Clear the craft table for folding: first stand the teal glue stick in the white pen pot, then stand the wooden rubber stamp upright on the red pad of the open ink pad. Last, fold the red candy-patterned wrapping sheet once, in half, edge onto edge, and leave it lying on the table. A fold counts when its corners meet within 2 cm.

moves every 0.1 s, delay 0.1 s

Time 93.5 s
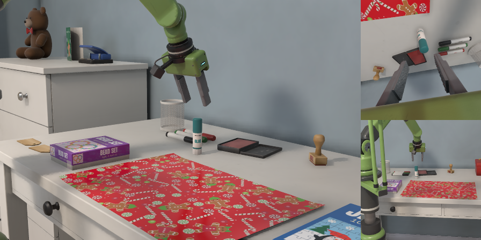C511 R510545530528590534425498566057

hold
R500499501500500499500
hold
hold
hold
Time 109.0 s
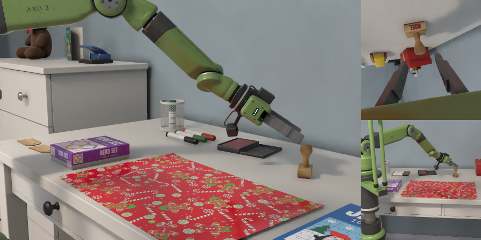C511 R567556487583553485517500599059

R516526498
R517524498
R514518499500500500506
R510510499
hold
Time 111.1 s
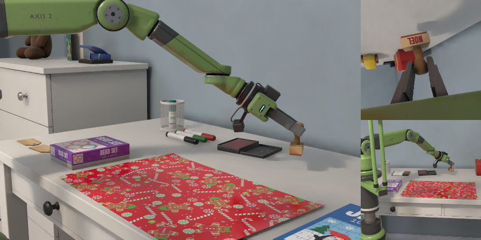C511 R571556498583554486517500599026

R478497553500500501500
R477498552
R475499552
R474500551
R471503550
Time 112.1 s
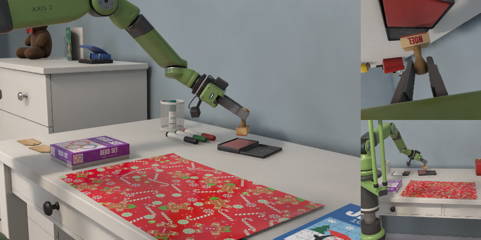C511 R546556545584553487516500599026

R499501501500500500500
hold
hold
R500500500
R500505501
R499514501
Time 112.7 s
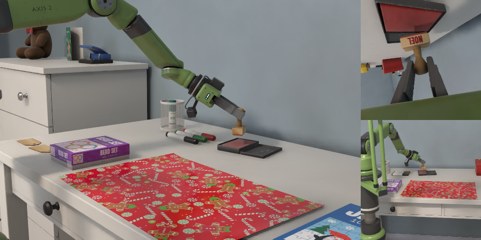C511 R545556546584553487516500599026

R498519501
R499517501
R500511501500499500524
R500506500
hold
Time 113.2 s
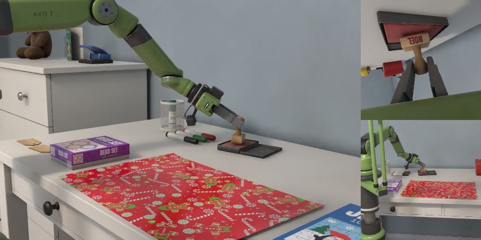C511 R545562547584553487516500599026

hold
hold
hold
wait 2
R496482501
R490464501499500500504
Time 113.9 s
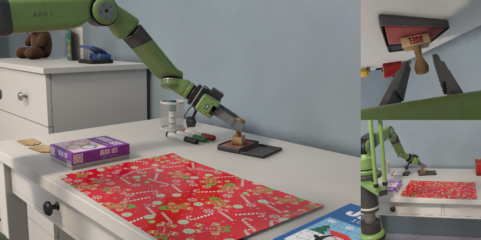C511 R545563546584553487515500599050

R482455498498500502500
R475464492496500506500
R473485482493499511500
R474507474491498515500
R475520467489497518500
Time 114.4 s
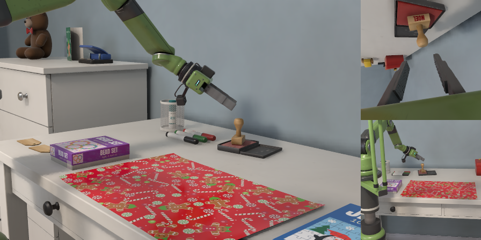C511 R536548544580558485514505599054

R474521467489497519503
R472516468490496519500
R470512470491495519500
R467506471493494519500
R466502472494494520500
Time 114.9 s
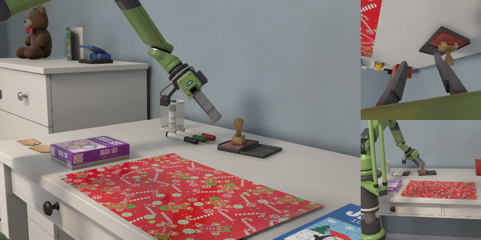C511 R524556529562576479504524597057

R463500473495493520500
R462500475496492520500
R460500477498490519500
R459500478499490519500
R458501480501489519500
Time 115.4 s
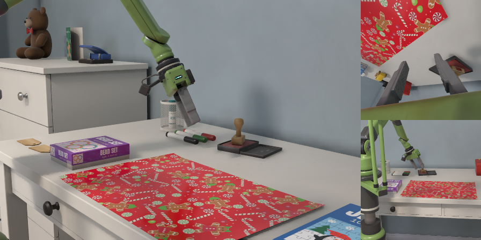C511 R506557517538590479483529594057

R457502482502488518500
R456505483504487517500
R454508483506487516500
R454515483508486514500
R453522483509485512500
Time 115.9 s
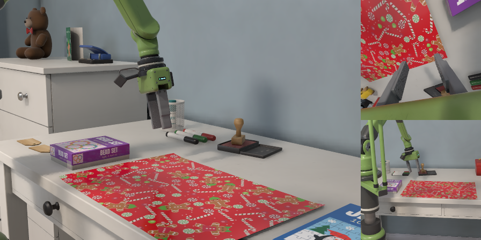C511 R486558509515598489458516589057

R456531483508485509500
R460535484507487507500
R474526489505491504500
R487513494
hold
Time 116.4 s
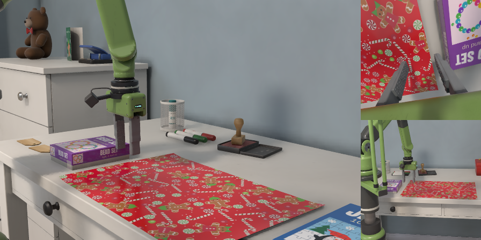C511 R467571501502600503439499579057

R500500500
hold
hold
R501512500
R501523500
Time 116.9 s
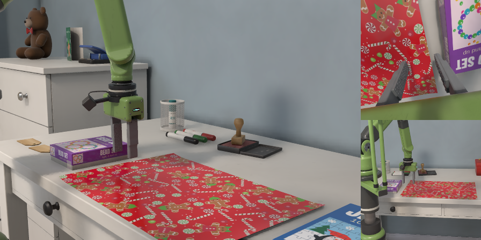C511 R466572501501600504438498579057

R501525500
R501517500
hold
R500503500
R500502500500500500492
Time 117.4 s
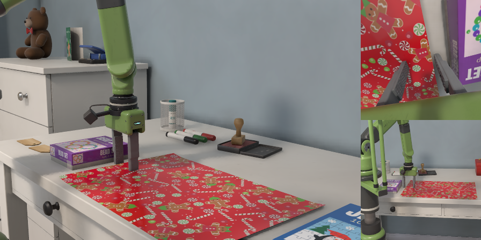C511 R467579501502600503438498579056

hold
hold
hold
R500501500
hold
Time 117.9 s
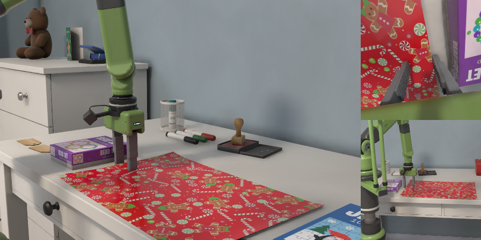C511 R467580501502600503438499579049

R500501499503500503495
R500500499508500507500
R501499499512501510495
R501498500516500512500
R501498500517500513495
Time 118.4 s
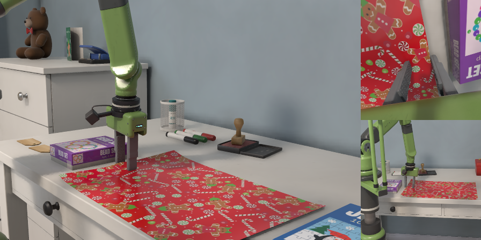C511 R467579501495599511439488578039

R501498499518500513500
R501498499518500514496
R501499498517500513500
R501500498514500511500
R501501499509500506500
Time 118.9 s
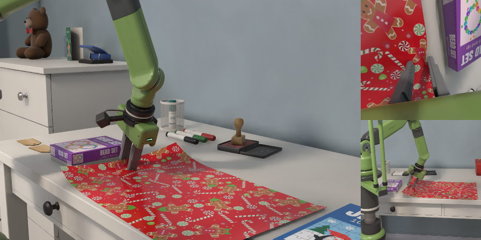C511 R467578500475589537445455571029

R500503499
hold
hold
hold
R500506500494500495503
R500508499487500491495
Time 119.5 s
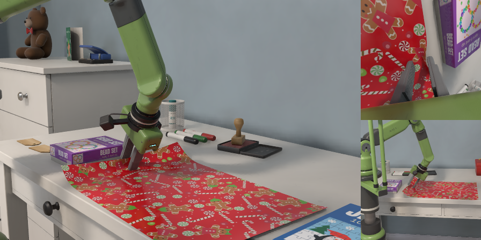C511 R467577500470585544448447567028

R500510499483499487500
R501510497483499487490
R501508497484500487500
R501506497484500487491
R501505498487500490500
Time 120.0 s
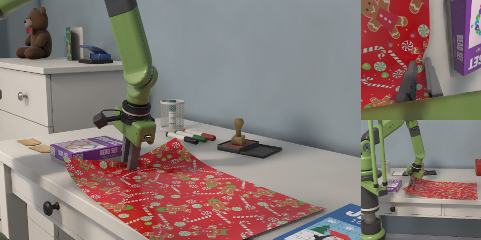C511 R468580499486596523441473576017

R502501499492500493495
R501501499495500496500
hold
R500502500498500499500
R500499501
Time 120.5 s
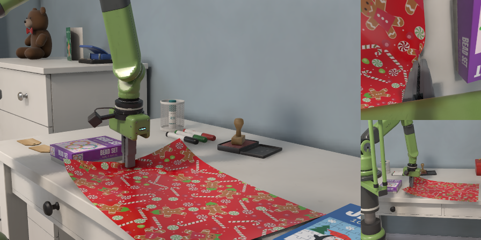C511 R468580499497599510439490579002

R498482503
R496463505501500500500
R493449509502500502500
R490446513504500503500
R486447517505500504500
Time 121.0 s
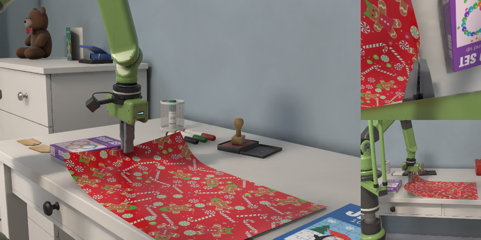C511 R467569500497599510439490579002

R483449520506500505500
R480452525507499507500
R477455529509499508500
R474459533510500508500
R473464534510500508500
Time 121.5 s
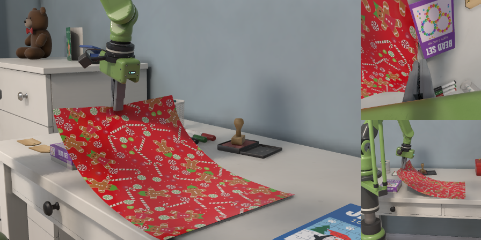C511 R459546510489597520440478577002

R480476524507500506500
hold
R498498503
R500500501
hold
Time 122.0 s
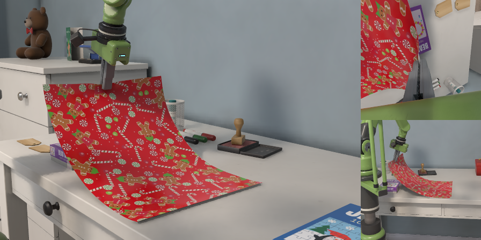C511 R452536519482594529442466574002

hold
hold
hold
hold
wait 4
R508500490506500505500
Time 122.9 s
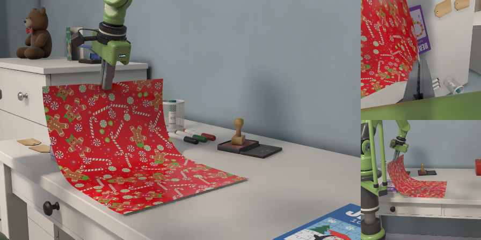C511 R452536520482594529442466574002

R515499479512499509500
R521499472516499512500
R521499472516499513500
R520501474516500513500
R520503474516500513500
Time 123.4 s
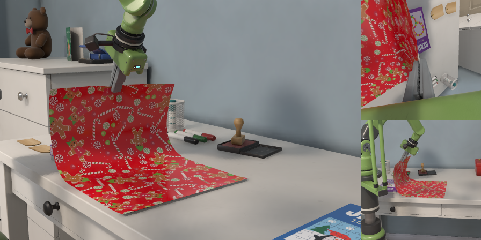C511 R459536510467582546448443564002

R519505476516500513500
R519507477515500513500
R520510476515500513500
R522514473515500512500
R524519471514500511500
